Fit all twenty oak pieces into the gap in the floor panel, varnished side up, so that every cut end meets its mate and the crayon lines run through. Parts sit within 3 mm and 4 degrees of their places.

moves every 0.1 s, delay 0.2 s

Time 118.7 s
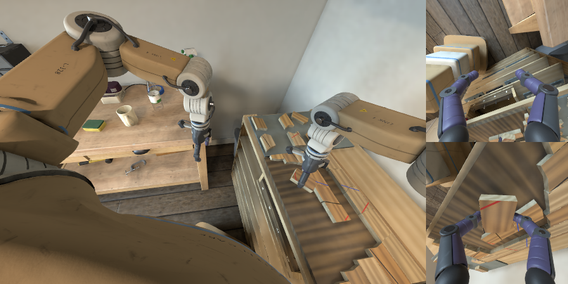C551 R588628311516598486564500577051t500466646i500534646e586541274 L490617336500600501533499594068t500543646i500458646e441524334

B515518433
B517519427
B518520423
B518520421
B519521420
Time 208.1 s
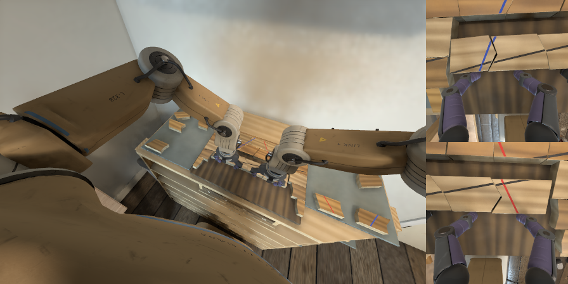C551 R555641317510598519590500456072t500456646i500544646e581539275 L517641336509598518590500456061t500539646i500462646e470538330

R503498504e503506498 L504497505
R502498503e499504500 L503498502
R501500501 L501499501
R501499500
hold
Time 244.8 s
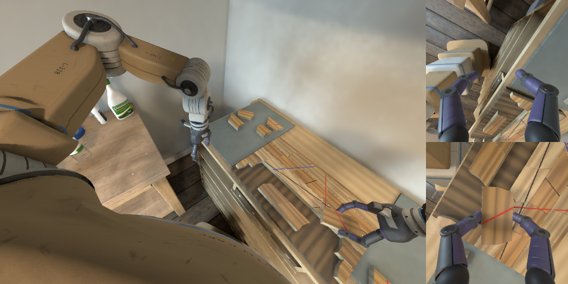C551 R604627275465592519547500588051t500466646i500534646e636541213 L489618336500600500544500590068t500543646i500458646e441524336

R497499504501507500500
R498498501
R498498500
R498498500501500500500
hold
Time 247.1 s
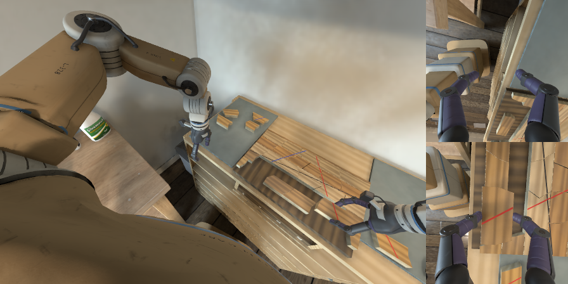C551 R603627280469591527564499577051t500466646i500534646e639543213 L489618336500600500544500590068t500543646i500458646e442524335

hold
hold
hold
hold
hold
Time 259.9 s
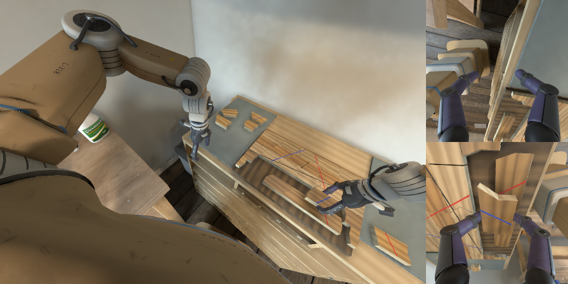C551 R596629294485598513435500424051t500466646i500534646e628541239 L489618336500600500544500590068t500543646i500458646e441524336

R448496536
R448495535
R449495534
R453496532
R463498525
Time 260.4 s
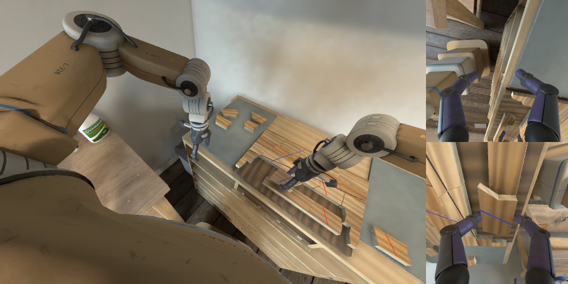C551 R569628313484598512435499424051t500466646i500534646e608543262 L489618336500600500544500590068t500543646i500458646e441524336

R473499519
R485501510
R494502503
R499502499
R501501498501500500500
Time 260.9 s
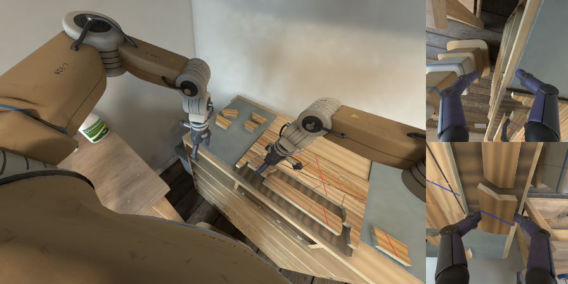C551 R551628326484598512435499424051t500466646i500534646e588543272 L489618336500600500544500590068t500543646i500458646e442524336

hold
hold
hold
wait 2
R502499497
R503499497
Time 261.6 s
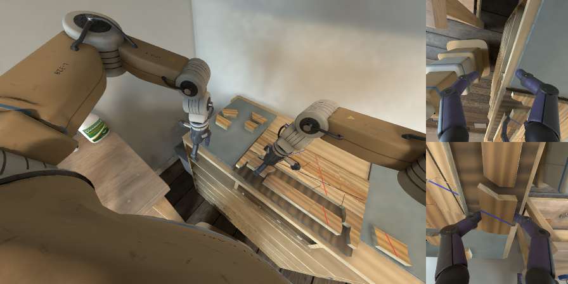C551 R550629326484598513435500424051t500466646i500534646e587544272 L489618336500600500544500590068t500543646i500458646e441524336

R502499497
hold
hold
R500502498
R499506498
R499510498
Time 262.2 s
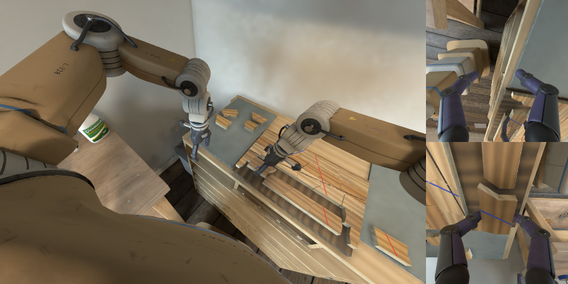C551 R551630326484598513435500424051t500466646i500534646e588544272 L489618336500600500544500590068t500543646i500458646e441524336

R498513498
R499514498
R500513497
R501510498
R501508498
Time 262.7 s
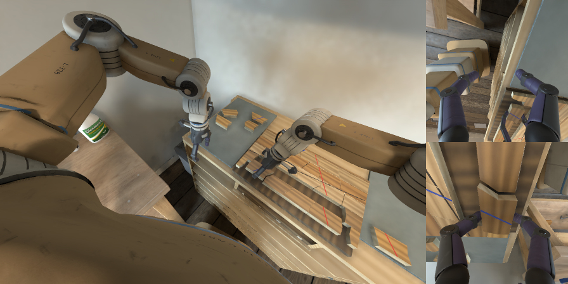C551 R550636326484598513435500424051t500466646i500534646e586548272 L489618336500600500544500590068t500543646i500458646e441524336

R501505497
R502502497
R502500496
R503500496
hold
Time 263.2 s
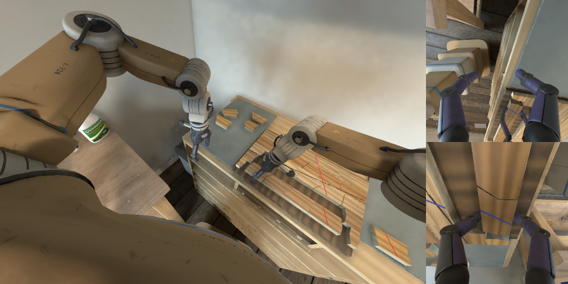C551 R551641326484598513435500424051t500467646i500534646e585551272 L489618336500600500544500590068t500543646i500458646e441524336

hold
hold
Rt500510498i500486497 L502499496500504501500t500502500i500498500
Rt500499500i500499500 L504500494501508501500
R501496497t500498500i500502500 L507501490502514502500
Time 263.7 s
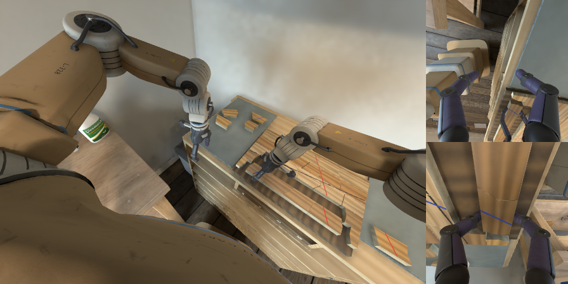C551 R551641325484598513435500424051t500467646i500534646e586551272 L489618336500600500544500590068t500543646i500458646e442524336

R501491497500499500500t500496500i500504500 L509503486502521502500
R501485497500497499500t500493500i500507500 L511504481503526503500
R500481495499493499500t500493500i500507500 L512505478503530503500
R499482492498487498500i500504500 L513505479504531503500
R500484490498481496500t500499500 L514506479504533502500
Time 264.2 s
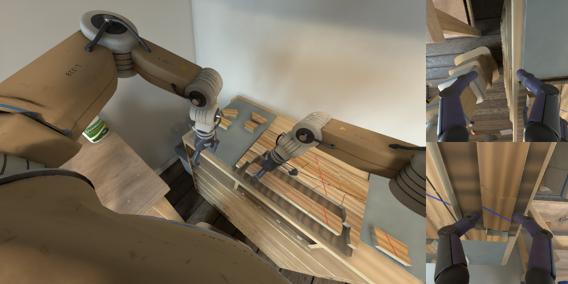C551 R551637325485598513438501422063t500460646i500540646e587549272 L493620330496600504573500568072t500545646i500456646e449524335

R500490487498476495500 L514506479504532502500
R500494485497473495500 L514506479505532501500
R500496484497472494500 L514506479505532500500e523499491
R499497484498471494500e489488503 L513506480504531500500
R499497484499471494500 L511505482504528500500
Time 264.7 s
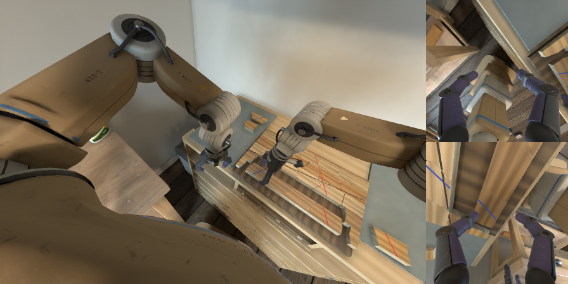C551 R551631319489599503475500403068t500458646i500542646e585542273 L501624320498599515599500513072t500545646i500456646e463525331

R499496484500471494500 L510504483504523499500
R499496484501472494500 L507503487503516499500
R499496485502472493500 L504501492501511499500
R499496484502472494500 L502500496
R499495483502471494500
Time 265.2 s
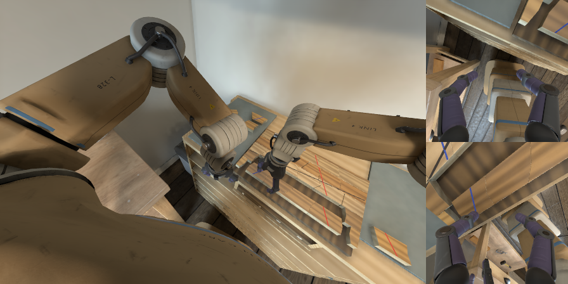C551 R550630312499600500524500403068t500458646i500542646e582535274 L506627313506598520596500472072t500545646i500456646e473526327

R500495484503471494500
R500496484503472495500
R499496484504472496500
R499496485504473496500
R500496486504475497500
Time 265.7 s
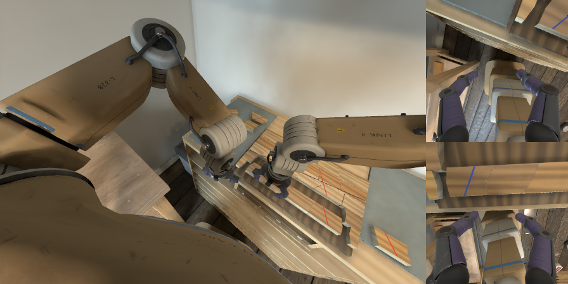C551 R550628303509599509574500433068t500458646i500542646e583529274 L507627312507598520595500468072t500545646i500456646e473526327

R500497488504479498500
R500498491503484499500
R500498494502490499500
hold
R499499498500499500500
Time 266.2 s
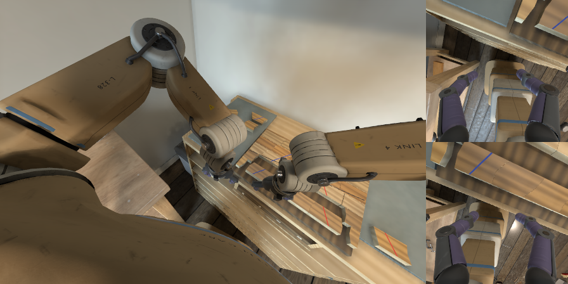C551 R550627298507598520594500467068t500458646i500542646e586525273 L507627312507598520595500468072t500545646i500456646e473526327

hold
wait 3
L500499498
R499499500
hold
L500498499
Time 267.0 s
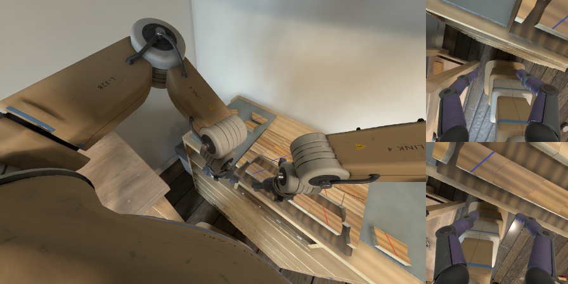C551 R550627297507598520595499469068t500458646i500542646e586525273 L507627312507598520595500468072t500545646i500456646e473526327

R500498499
hold
B501500496
B504498484
B508495468
B511493454
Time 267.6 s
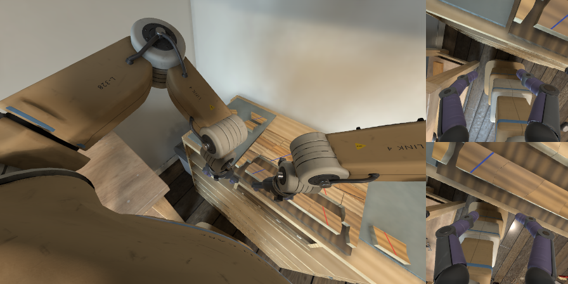C551 R550627297507598520595499469068t500458646i500542646e586525273 L507627312507598520595499468072t500545646i500456646e473526327

B514492442
L501499498 B516490434
B516490433
B516490435
B514492444
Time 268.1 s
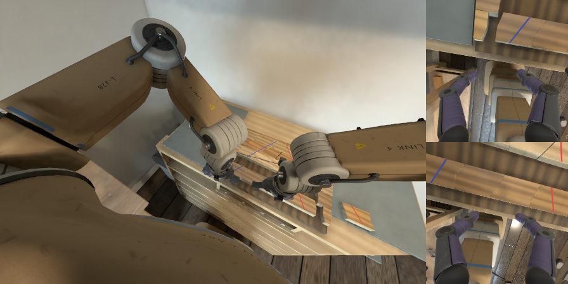C551 R550627297507598520595499469068t500458646i500542646e584525274 L507627312507598520595499468072t500545646i500456646e470526326

B511493454
B507495469
B504498485
hold
hold
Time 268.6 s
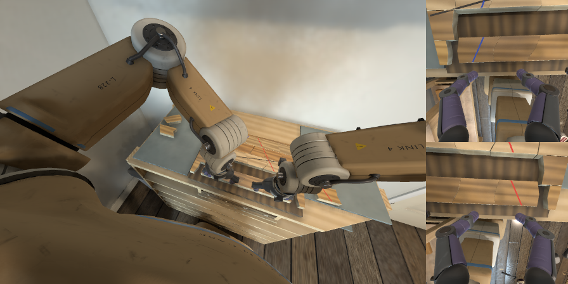C551 R549627297507598520595500469068t500458646i500542646e585525273 L507627311507598520595500468072t500545646i500456646e472526327

hold
hold
hold
R501502498 L499502499
R501505498 L497504500
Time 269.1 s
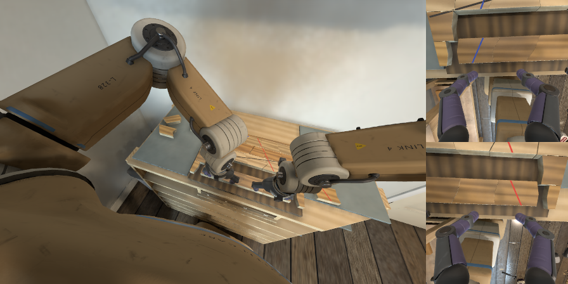C551 R550627297507598520595499469068t500458646i500542646e586525273 L507627312507598520595500468072t500545646i500456646e473526327

R500504499 L497503500501500500500
R499502499 L498502500
R499500499
hold
hold
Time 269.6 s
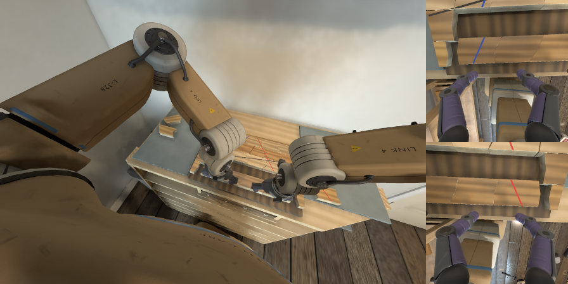C551 R550629297507598520595499469068t500458646i500542646e586527273 L506629312507598520595500468072t500545646i500456646e473527327

R499503499500500501500t500495500i500505500 L500502499
R498507499 L500507499
R497511499 L500511499500501500500
R497514499 L500514500
R498515498 L500516499
R500514499 L500515500
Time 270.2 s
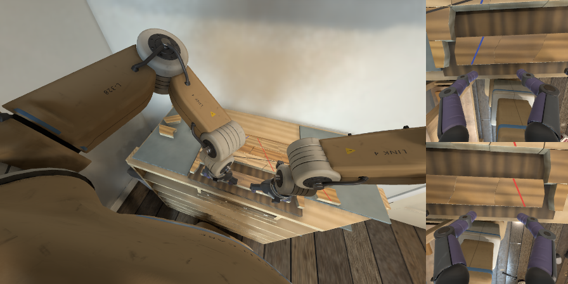C551 R549632297506598520595500469077t500453646i500546646e585530273 L506632312507598520595500468072t500545646i500456646e474530328

R502511502 L501512503
R502507507 L503508506
R503503511 L503503510
R504500513 L504500513
R504499514 L504499514
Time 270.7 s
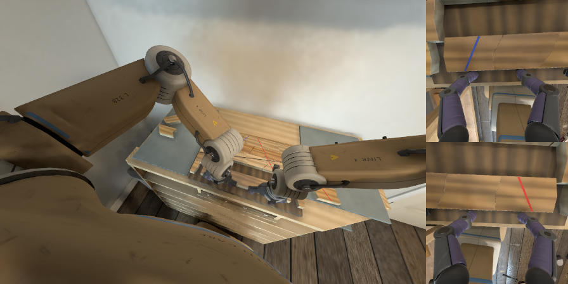C551 R549640299506598520595500469077t500453646i500547646e585535274 L507640314507598520594500467072t500545646i500456646e474537328

R505499515 L505498514i500499500
R505499514 L505498514
R504499512 L504499512
R503499509 L502499509
R502499506 L501499506500500500500
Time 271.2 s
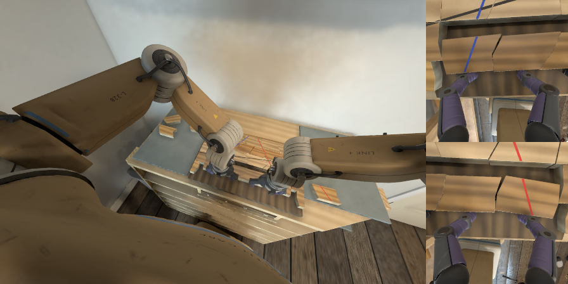C551 R552640307506598519595500469077t500453646i500547646e584536274 L509641322507598520595500467072t500545646i500456646e471536329

R501499503 L501499503
R501498502 L501498501
L501498500
Ri500500501
hold
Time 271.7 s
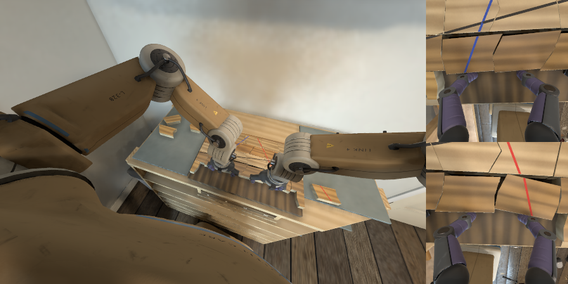C551 R553640311506598520595500469078t500453646i500547646e584536274 L510641325507598520595500467072t500545646i500456646e470536329

R500499499
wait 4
R501499499 L500499499
hold
Ri500501499
hold
R501499500 L501498500
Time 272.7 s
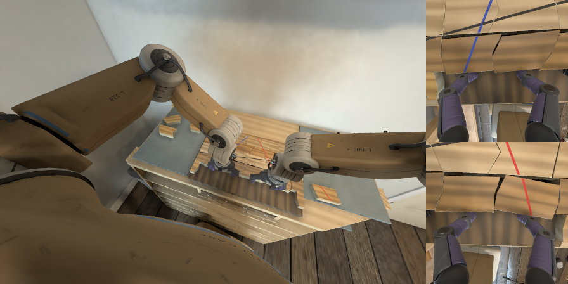C551 R553640311506598520595500469077t500453646i500546647e584536274 L511641326507598520595500467072t500545646i500456646e471536329

R502499501500499500500 L501498501
R502498501e505503498 L501498501
R502498500500499500500e506507498 L500499501
hold
R500499499
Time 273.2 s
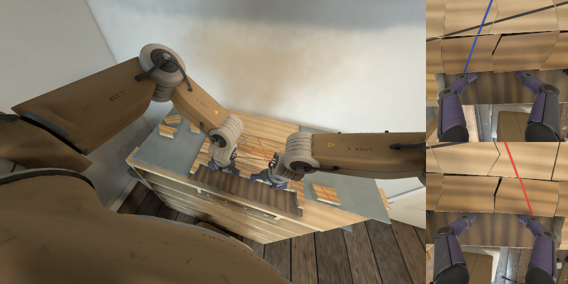C551 R554640311506598520595500470078t500453646i500547646e585537274 L511640326507598520595500467072t500545646i500456646e471536329

hold
Li500500501
Ri500500501
L500498499t500497500i500504500
R499496497t500499501 L499496497t500492500i500511499
R499492495 L498493496t500487499i500519497
R500487494500501500500 L497488497500499500500t500501500i500499500
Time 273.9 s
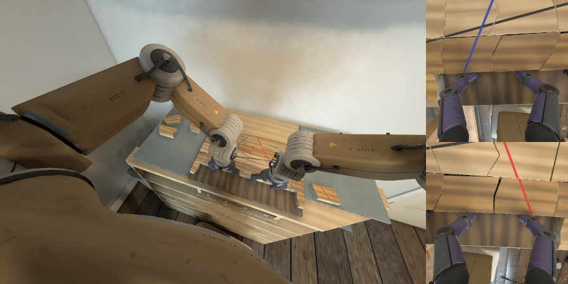C551 R554641312506598520595500470078t500453646i500548647e586538274 L511641326507598520595500467072t500544646i500456647e470536329

R504483491499505501500t500500499 L492485501499496500500
R510479488498509501500 L484484508499491501500
R518479485497515502500 L474486517498486501500
R526480484495521502500 L466489526497480500500
R531481482494525503500 L460492533497476500500e461492511
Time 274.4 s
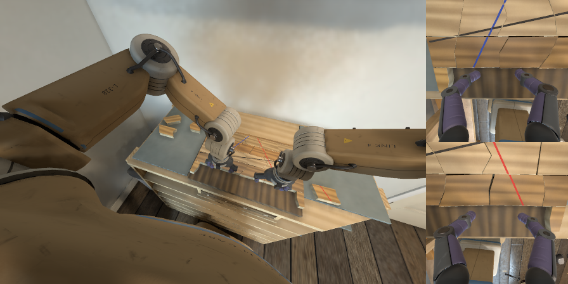C551 R556634308506598518593501463079t500452646i500547647e589533272 L507635327506598520597500474066t500542646i500460647e467532331

R534482481494526503500 L457495537497475501500
R536483480495527504500 L457496538497474500500
R535483480495527505500 L457496538496474500500e459507505
R532484481496525505500 L456495539497474499500e462510502
R528487484497522504500 L455495538497474499500e466504500
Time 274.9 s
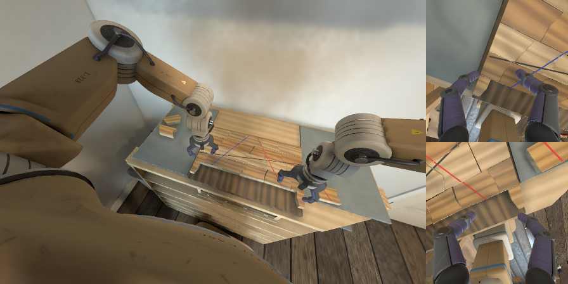C551 R573624299506600507567501426079t500452646i500547647e605527263 L486631345498599514599499517067t500543646i500458647e446528336

R523490486497518503500 L454495538497473499500
R515493491498512502500 L456495537498474499500
R508496495499506501500 L457496537498474498500
R503497497 L456497539498474498500
L457498538499475498500
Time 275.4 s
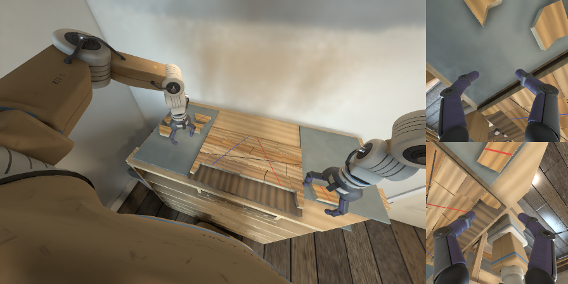C551 R587618291500600501536501407079t500452646i500547647e618525253 L461630366495600506578500562068t500543646i500458647e427531336

L459497536499476498500
L465497529499479498500
L473499523500484499500
L484500514501490500500
L493500507502495500500
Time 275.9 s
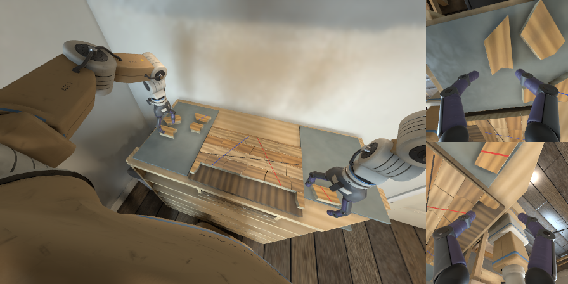C551 R588618291500600500534500406079t500452646i500547647e618525252 L439630385499600499542501591068t500543646i500458647e429537336

L498500501
L499500498
hold
R501499499 L500499496
L500499496500499500500
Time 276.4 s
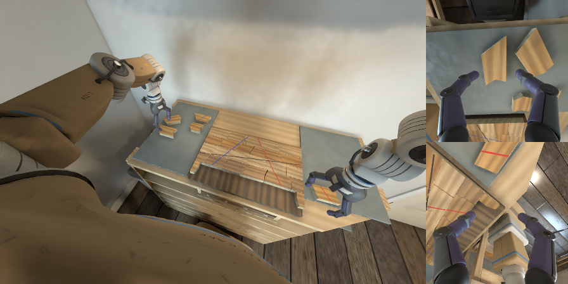C551 R588618291500600500534500406079t500452646i500547647e618525252 L435631390500600500534500594068t500543646i500458647e435543336

hold
R500499498
L501497496
hold
hold
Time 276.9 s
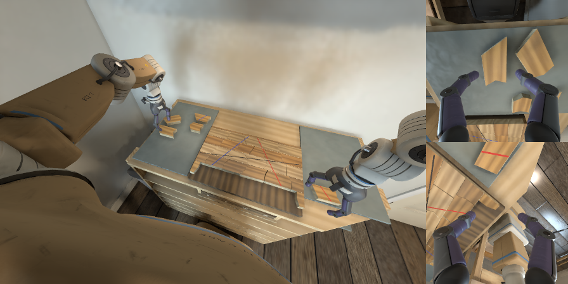C551 R588618291499600500534500406079t500452646i500547647e618525252 L435631390500600500533500594068t500543646i500458647e436543336

hold
hold
L501497495
Le501501500
hold
L500498496
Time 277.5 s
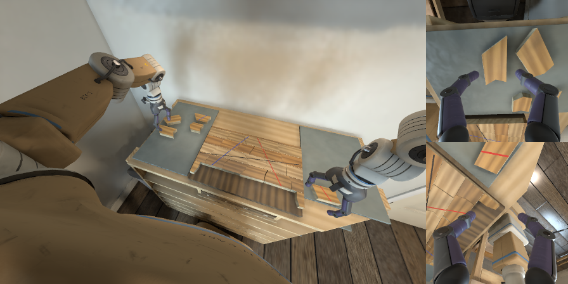C551 R588618291499600500534500406079t500452646i500547647e618525252 L435631390500600500533500594068t500543646i500458647e435542336

hold
hold
L500502496
L499507495
L499512495
L499516495501500500500
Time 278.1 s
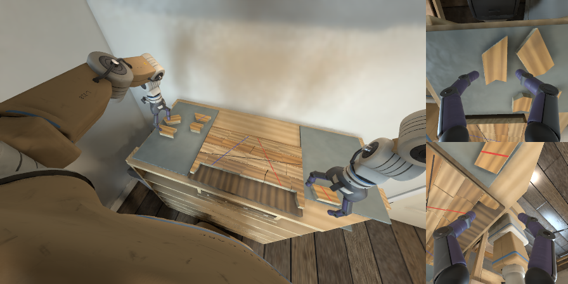C551 R588617291499600500534500406079t500452646i500547647e618525252 L435631390500600500533500594068t500543646i500458647e435542336

L499518495
L499516495
L500511496
L501507496
L501503496
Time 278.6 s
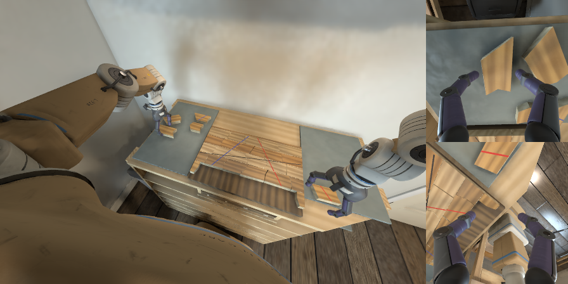C551 R588617291499600500534500406079t500452646i500547647e618525252 L434640389500600500533500594068t500543646i500458647e436549335

hold
L500498497
hold
hold
Lt500496500i500504500
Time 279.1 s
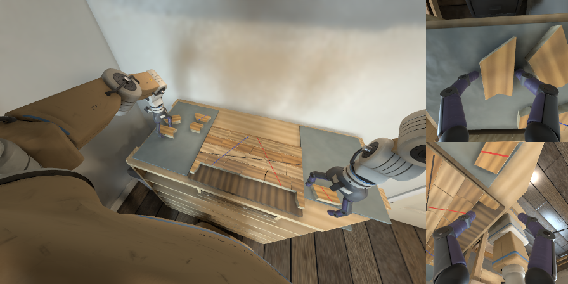C551 R588617291499600500534500406079t500452646i500547647e618525252 L434643389500600500533500594068t500543646i500458647e437551335

Lt500488500i500512500
Lt500488500i500512500
Lt500499500i500502500
Lt500495499i500509498
Lt500488497i500520495
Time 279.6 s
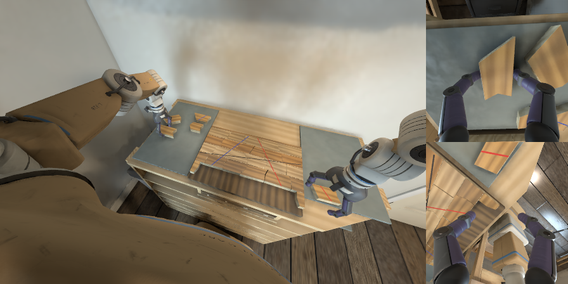C551 R588617291499600500534500406079t500452646i500547647e618525252 L434643389500600501533500594053t500535646i500465647e437551335

Lt500482496i500526493
L501497496
Lt500480496i500527493
L500494496e504501500
L500490496t500481495
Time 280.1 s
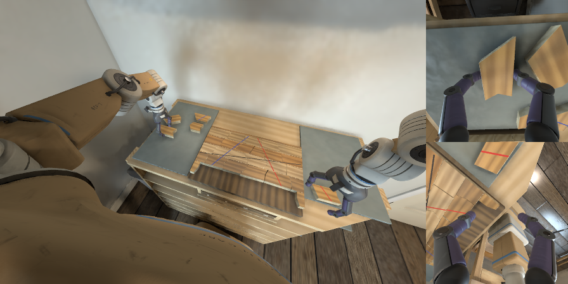C551 R588617291499600500534500406079t500452646i500547647e618525252 L434643389500600501533500594051t500534646i500467646e437551335

L504485492
L508481486
L515479478
L524481470
L532486462
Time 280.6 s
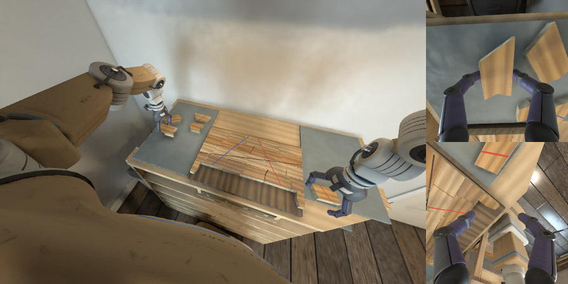C551 R588618291499600500534500406079t500452646i500547647e618525252 L435639387500600501533499594051t500533646i500466646e431546336

L539491456
L543494454
L543497453e509496503
L543497453e516494504
L542496453e523499506
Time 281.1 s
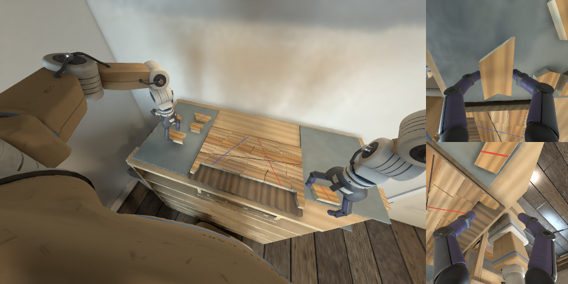C551 R588618291499600500534500406079t500452646i500547647e618525252 L454632368500600502533498594051t500533646i500466646e418541334

L543496453e529497506
L541496453e533494505
L541495453e540492505
L542496453e544495502
L541496455e546499499
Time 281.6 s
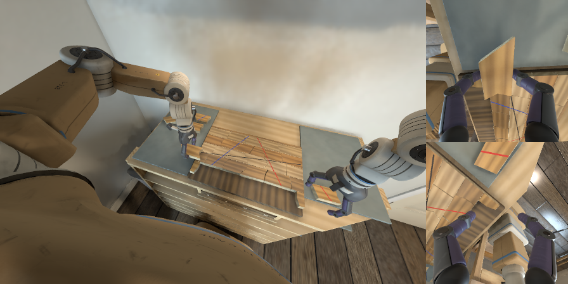C551 R588618291499600500534500406079t500452646i500547647e618525252 L476631344500600502533499594051t500533646i500466646e429538336

L542495455e551493495
L539496456e550495492
L537497458e548501489
L530499465
L522499473
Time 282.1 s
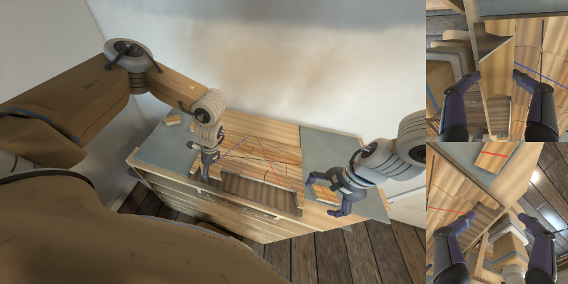C551 R588618291499600500534500406079t500452646i500547647e618525252 L499629320499600501533499594051t500533646i500466646e455535335

L513501483
L506502492
L502501497
L500500499
hold
